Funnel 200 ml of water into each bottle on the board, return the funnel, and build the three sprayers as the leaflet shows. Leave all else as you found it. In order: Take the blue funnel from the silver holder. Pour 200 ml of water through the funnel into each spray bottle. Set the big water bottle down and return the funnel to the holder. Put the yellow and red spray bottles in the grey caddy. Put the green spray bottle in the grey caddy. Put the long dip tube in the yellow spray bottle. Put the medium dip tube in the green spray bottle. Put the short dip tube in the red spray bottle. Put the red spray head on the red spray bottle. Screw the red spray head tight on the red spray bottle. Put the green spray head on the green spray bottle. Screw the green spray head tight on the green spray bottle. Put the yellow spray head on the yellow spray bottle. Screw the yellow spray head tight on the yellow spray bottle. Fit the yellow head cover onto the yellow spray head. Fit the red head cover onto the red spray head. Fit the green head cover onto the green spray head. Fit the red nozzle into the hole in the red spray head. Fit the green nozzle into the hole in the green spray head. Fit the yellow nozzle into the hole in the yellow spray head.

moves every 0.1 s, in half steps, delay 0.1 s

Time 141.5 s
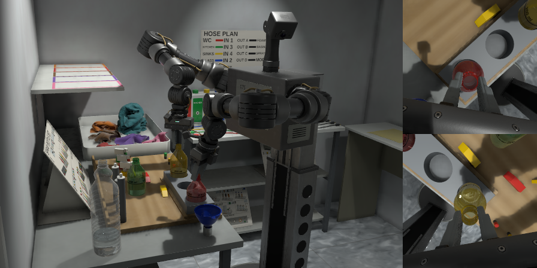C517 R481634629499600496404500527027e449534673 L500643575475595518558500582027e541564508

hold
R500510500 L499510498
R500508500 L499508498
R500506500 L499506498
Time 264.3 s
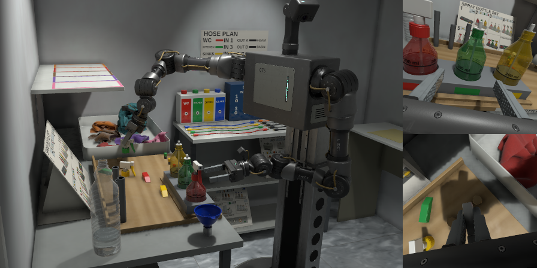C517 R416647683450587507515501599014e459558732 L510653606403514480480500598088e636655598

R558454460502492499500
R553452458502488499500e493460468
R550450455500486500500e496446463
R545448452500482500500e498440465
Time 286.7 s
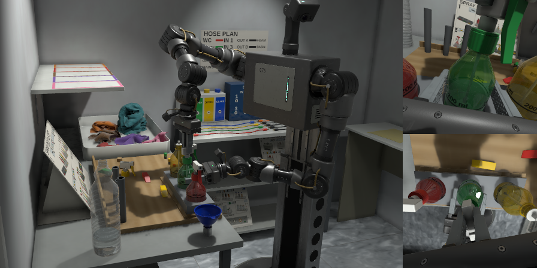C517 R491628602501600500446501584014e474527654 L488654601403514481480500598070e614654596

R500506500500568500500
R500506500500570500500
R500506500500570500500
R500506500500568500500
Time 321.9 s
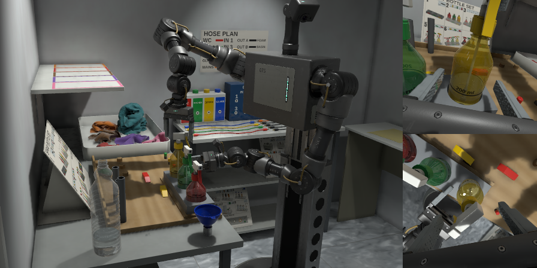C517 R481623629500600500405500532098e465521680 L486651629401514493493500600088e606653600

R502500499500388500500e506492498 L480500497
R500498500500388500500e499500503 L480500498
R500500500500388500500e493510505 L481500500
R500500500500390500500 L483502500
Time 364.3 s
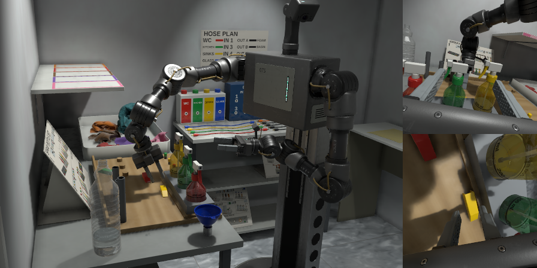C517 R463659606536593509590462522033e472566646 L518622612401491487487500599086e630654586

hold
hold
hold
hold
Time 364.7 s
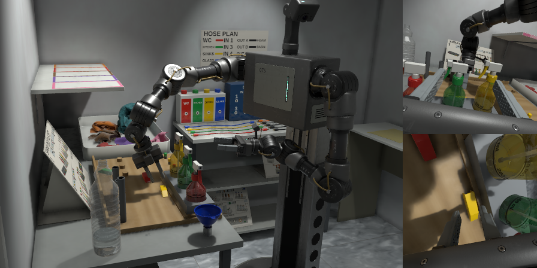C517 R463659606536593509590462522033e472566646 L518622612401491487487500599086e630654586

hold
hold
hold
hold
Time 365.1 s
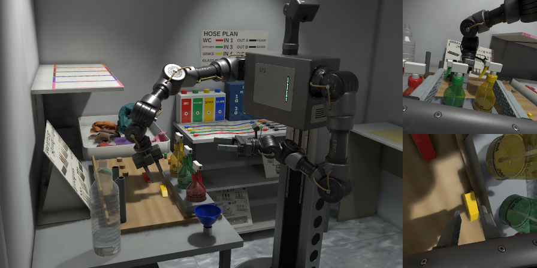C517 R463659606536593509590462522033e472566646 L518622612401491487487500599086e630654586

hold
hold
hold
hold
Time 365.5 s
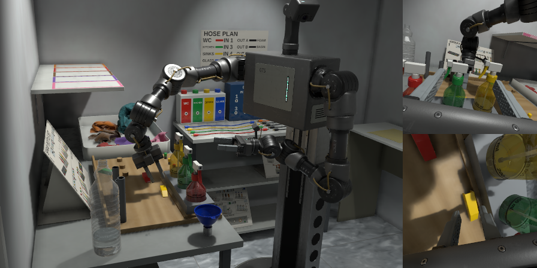C517 R463659606536593509590462522033e472566646 L518622612401491487487500599086e630654586

hold
hold
hold
hold
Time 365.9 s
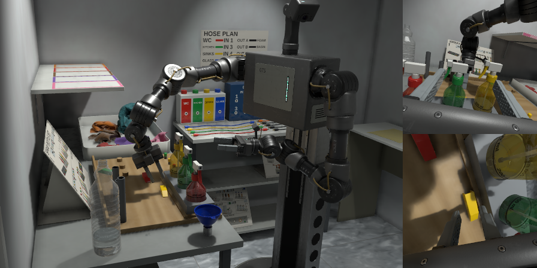C517 R463659606536593509590462522033e472566646 L518622612401491487487500599086e630654586

hold
hold
hold
hold
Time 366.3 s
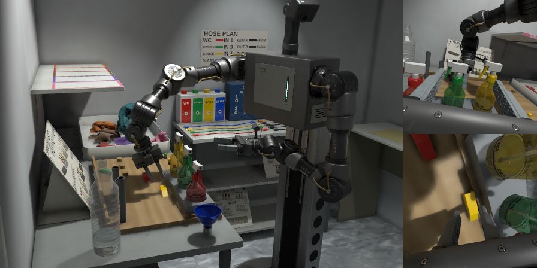C517 R463659606536593509590462522033e472566646 L518622612401491487487500599086e630654586

hold
hold
hold
hold
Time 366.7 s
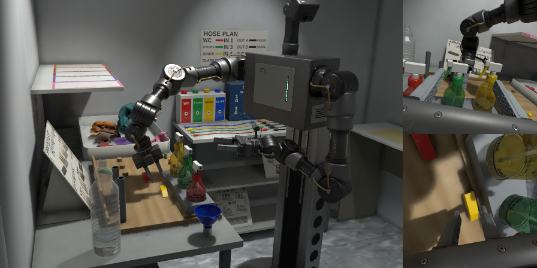C517 R463659606536593509590462522033e472566646 L518622612401491487487500599086e630654586

R501500502
R503502501
R503506501500500500503
R504510501
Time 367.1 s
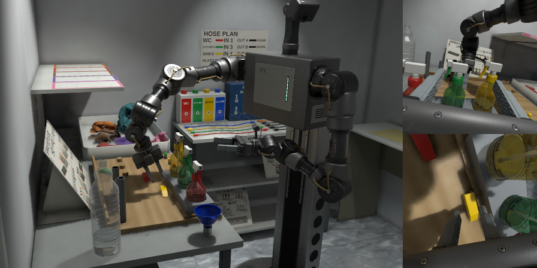C517 R463659606536593509590463522033e472566646 L518622612401491487487500599086e630654586

R504510501
R504510501500500500496
R505510502
R505510502500500500495
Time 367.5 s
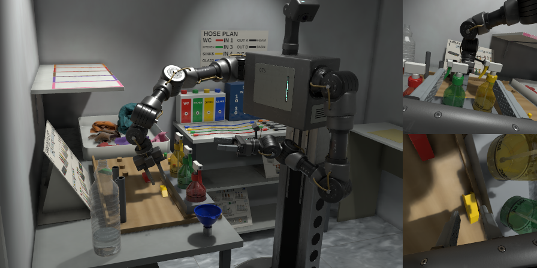C517 R464662606536593509590462522036e472568647 L518622612401491487487500599086e630654586

R505510502500500500505
R505510502
R505510502
R505510502
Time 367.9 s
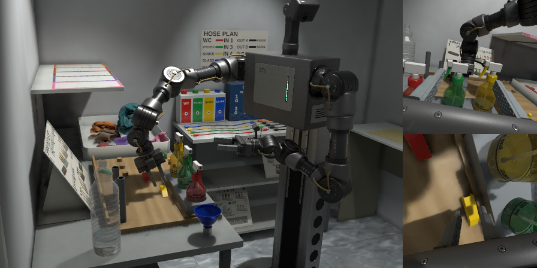C517 R465664607536593509590462522031e472569647 L518622612401491487487500599086e630654586

R505510502
R504510501
R504512501
R504512501
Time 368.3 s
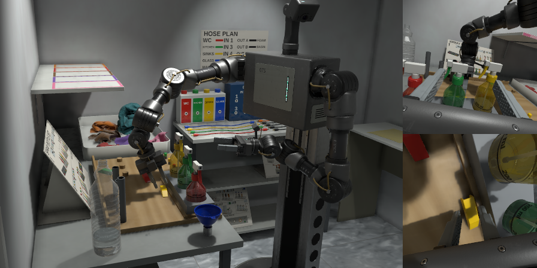C517 R466666607536593509590462522031e472570647 L518622612401491487487500599086e630654586

R505512502
R505510502
R507510502
R504510501
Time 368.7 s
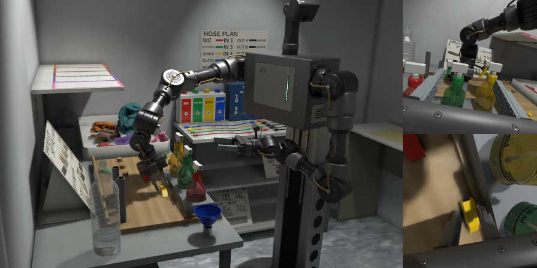C517 R467668607536593509590462522031e472572648 L518622612401491487487500599086e630654586

R504510501
R502508499
hold
hold
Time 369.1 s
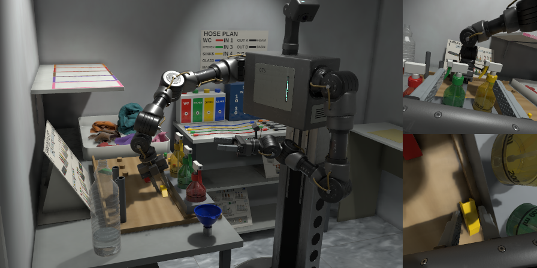C517 R467670607536593509590462522031e472573648 L518622612401491487487500599086e630654586

hold
R501500502498500501497
R501500502498500501508
R500500500500500500500
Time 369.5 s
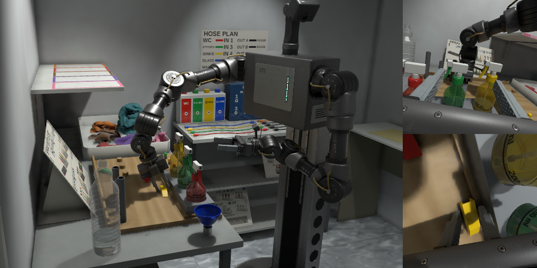C517 R467670608536593509590463523028e471573649 L518622612401491487487500599086e630654586

R500500500500500500497
R502500499
hold
R500500500500500500497
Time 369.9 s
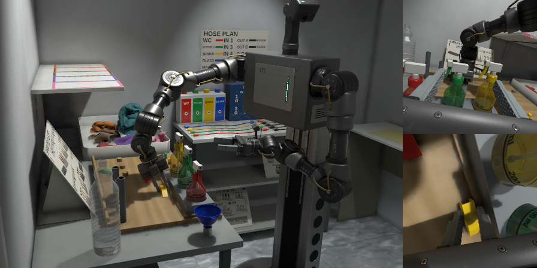C517 R467670607536593509590463523025e471573649 L518622612401491487487500599086e630654586

hold
hold
hold
hold
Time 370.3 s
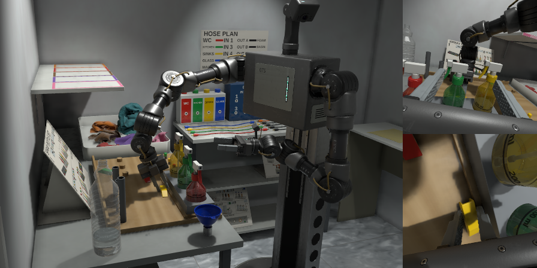C517 R467670607536593509590463523024e471573649 L518622612401491487487500599086e630654586

hold
hold
hold
hold
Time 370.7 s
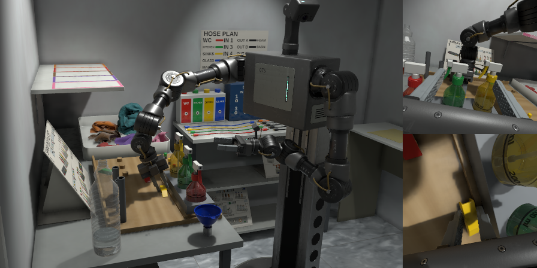C517 R467670607536593509590463523024e471573649 L518622612401491487487500599086e630654586

hold
R497494499
R493490498
R485488495e506488487
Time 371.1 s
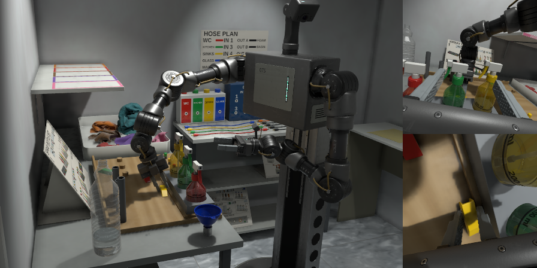C517 R467669607536593509590463522024e471573649 L518622612401491487487500599086e630654586

R480492492
R473492490
R471496489
R468500488
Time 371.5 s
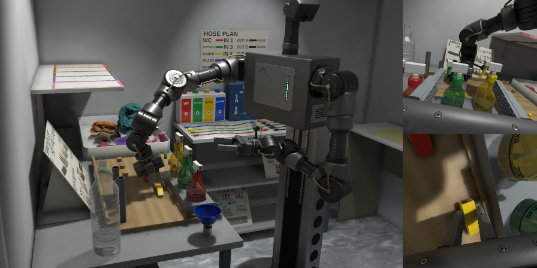C517 R462668606536593509590463522024e475573643 L518622612401491487487500599086e630654586

R470504487
R478506491
R487506494
hold
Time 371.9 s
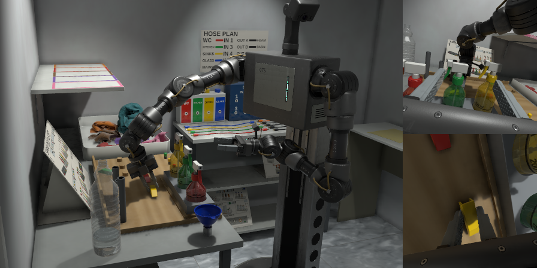C517 R457668604536593509590463522024e480577639 L518622612401491487487500599086e630654586

hold
hold
hold
hold
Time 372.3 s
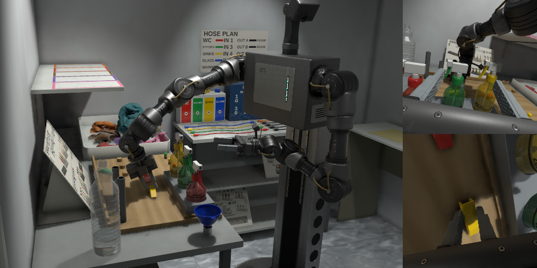C517 R457669603536593509590463523024e481578638 L518622612401491487487500599086e630654586

hold
hold
hold
hold
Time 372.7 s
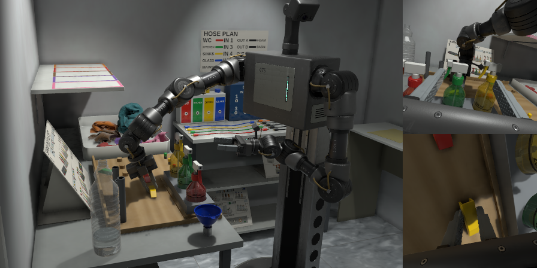C517 R457669603536593509590463523024e481578638 L518622612401491487487500599086e630654586

hold
hold
hold
hold
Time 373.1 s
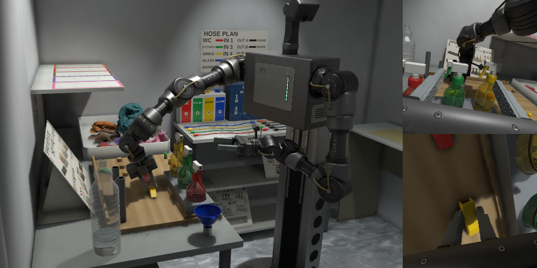C517 R457669603536593509590463523024e481578638 L518622612401491487487500599086e630654586

hold
hold
hold
hold
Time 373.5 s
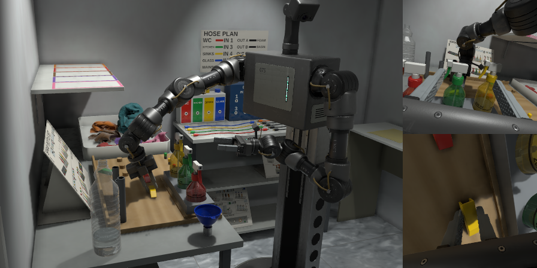C517 R457669603536593509590463523024e481578638 L518622612401491487487500599086e630654586

hold
hold
hold
hold
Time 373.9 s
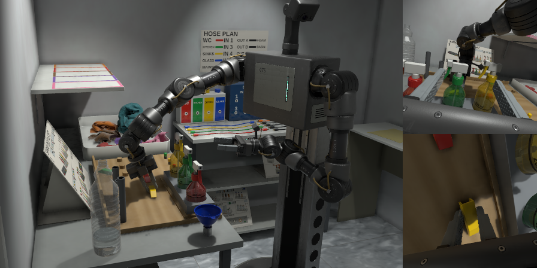C517 R457669603536593509590463523024e481578638 L518622612401491487487500599086e630654586

hold
hold
hold
hold
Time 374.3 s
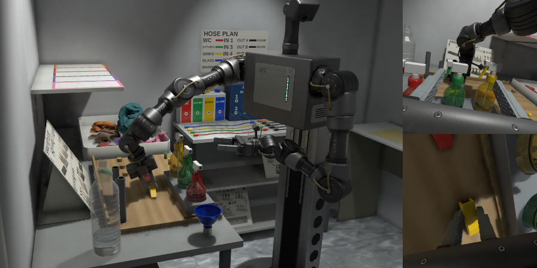C517 R457669603536593509590463523024e481578638 L518622612401491487487500599086e630654586

hold
hold
hold
hold
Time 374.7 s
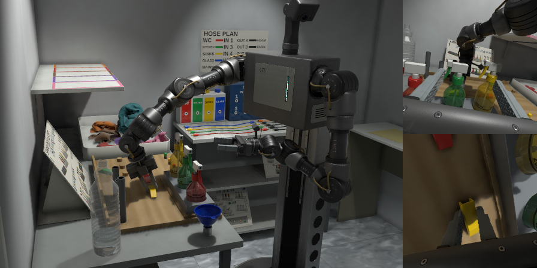C517 R457669603536593509590463523024e481578638 L518622612401491487487500599086e630654586

hold
hold
hold
hold
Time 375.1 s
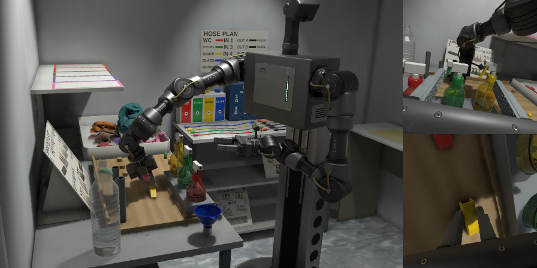C517 R457669603536593509590463523024e481578638 L518622612401491487487500599086e630654586

hold
hold
hold
hold
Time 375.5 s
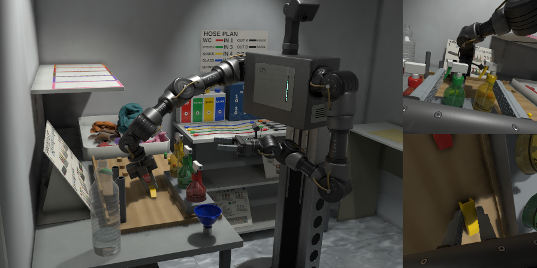C517 R457669603536593509590463523024e481578638 L518622612401491487487500599086e630654586

hold
hold
hold
hold
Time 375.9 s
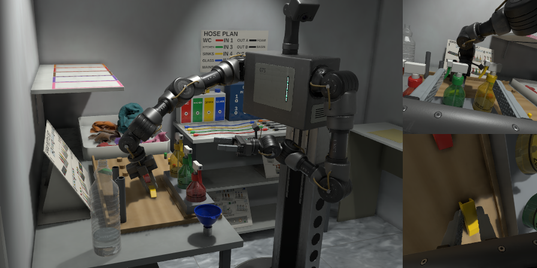C517 R457669603536593509590463523024e481578638 L518622612401491487487500599086e630654586

hold
hold
hold
hold
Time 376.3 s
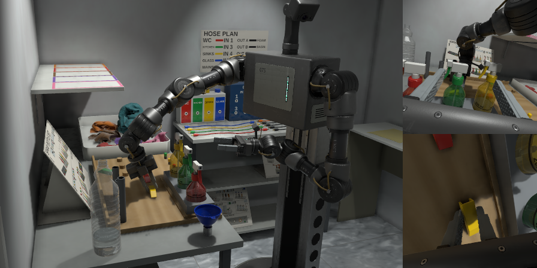C517 R457669603536593509590463523024e481578638 L518622612401491487487500599086e630654586

hold
hold
hold
hold
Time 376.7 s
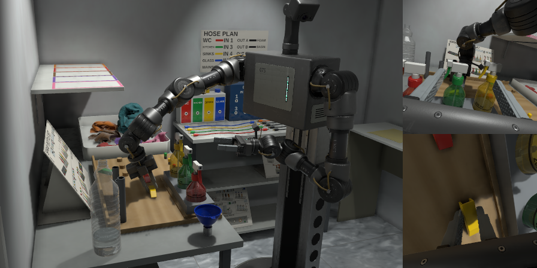C517 R457669603536593509590463523024e481578638 L518622612401491487487500599086e630654586

hold
hold
hold
hold
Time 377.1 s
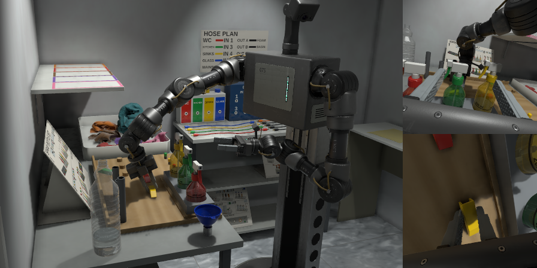C517 R457669603536593509590463523024e481578638 L518622612401491487487500599086e630654586

hold
hold
hold
hold
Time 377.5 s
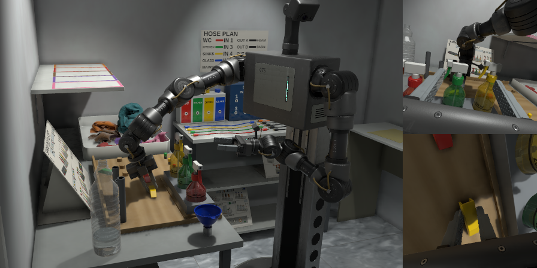C517 R457669603536593509590463523024e481578638 L518622612401491487487500599086e630654586

hold
hold
hold
R503504501
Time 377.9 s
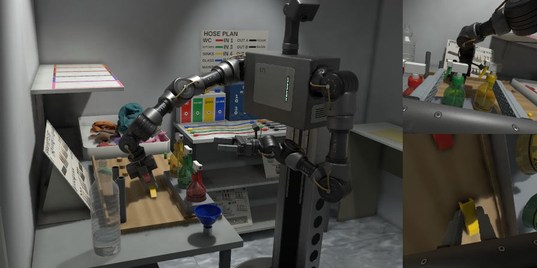C517 R457669603536593509590463523024e481578638 L518622612401491487487500599086e630654586

R503506501
R503506503
R503504501
R503502501
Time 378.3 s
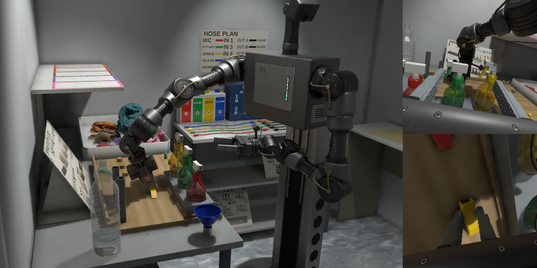C517 R457670604536593509590463522024e481578639 L518622612401491487487500599086e630654586

hold
hold
hold
hold
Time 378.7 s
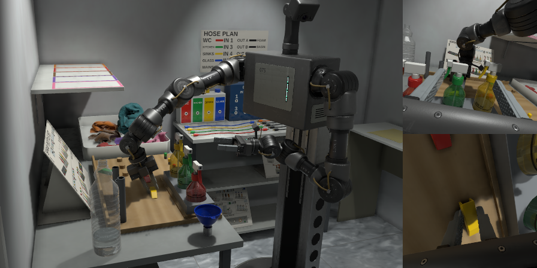C517 R458670604536593509590463522024e480578639 L518622612401491487487500599086e630654586

R500500500500500500506
hold
hold
hold
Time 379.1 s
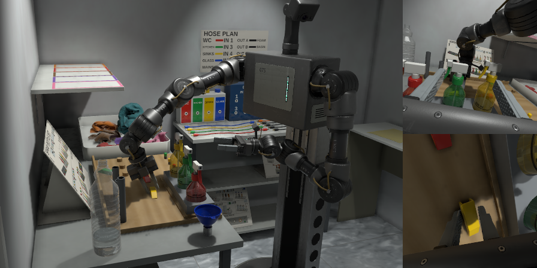C517 R458670604536593509590463522030e481578639 L518622612401491487487500599086e630654586

R500502500499502503500
R500502500497502510500
R501500502497500516503
R501500502497498520500
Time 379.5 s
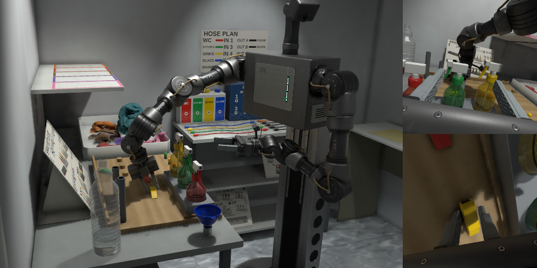C517 R458670604532594507592467522033e479577640 L518622612401491487487500599086e630654586

R500500500494498525500
R500500500492500526500
R502500499492500526500
R502502499494500525500
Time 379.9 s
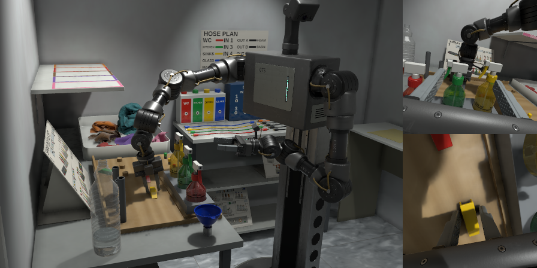C517 R458671604513599503596486524033e469571652 L518622612401491487487500599086e630654586

R502502499495500523500
R500502500495500517500
R498502501497500510500
hold
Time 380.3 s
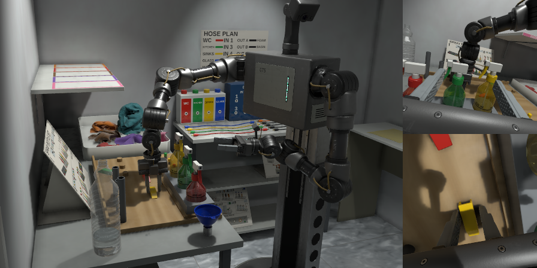C517 R458671604501600500597499524033e467570655 L518622612401491487487500599086e630654586

R500502500501500502500
hold
R502500499
hold
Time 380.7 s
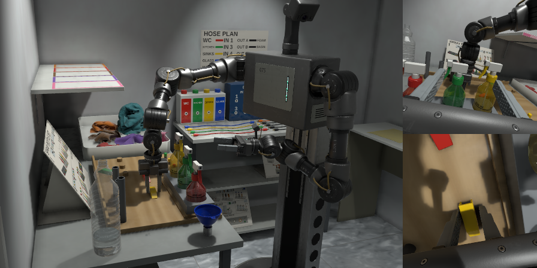C517 R458671604500600500597500524033e467570656 L518622612401491487487500599086e630654586

hold
hold
hold
hold
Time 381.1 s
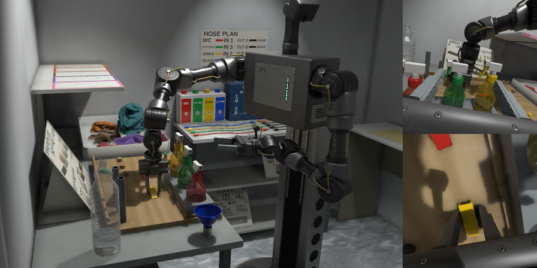C517 R458671604500600500597500524033e467570656 L518622612401491487487500599086e630654586

hold
hold
hold
hold
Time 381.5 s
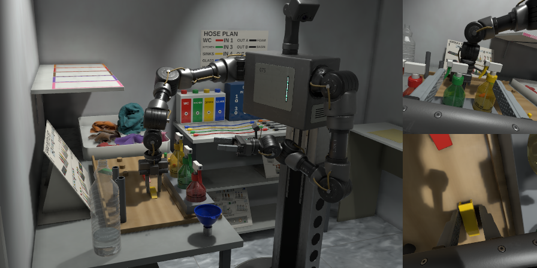C517 R458671604500600500597500524033e467570655 L518622612401491487487500599086e630654586

hold
hold
hold
hold
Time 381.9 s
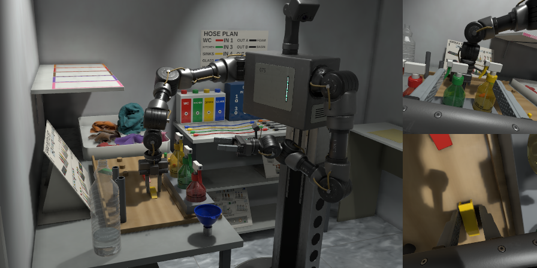C517 R458671604500600500597500524033e467570655 L518622612401491487487500599086e630654586

hold
hold
hold
hold
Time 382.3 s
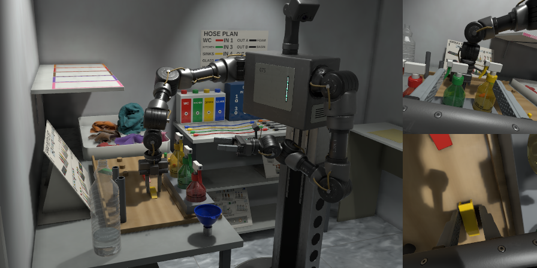C517 R458671604500600500597500524033e467570655 L518622612401491487487500599086e630654586

hold
hold
hold
hold
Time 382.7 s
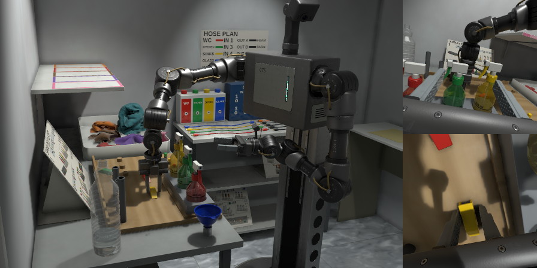C517 R458671604500600500597500524033e467570655 L518622612401491487487500599086e630654586

hold
hold
hold
hold
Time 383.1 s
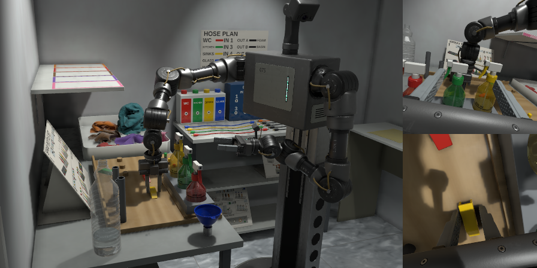C517 R458671604500600500597500524033e467570655 L518622612401491487487500599086e630654586

hold
hold
hold
R500500500500500500467
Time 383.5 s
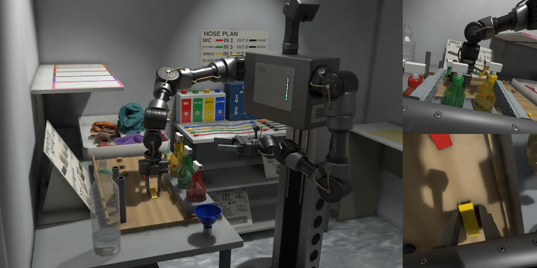C517 R458671604500600500597500524033e467570655 L518622612401491487487500599086e630654586

hold
hold
hold
hold
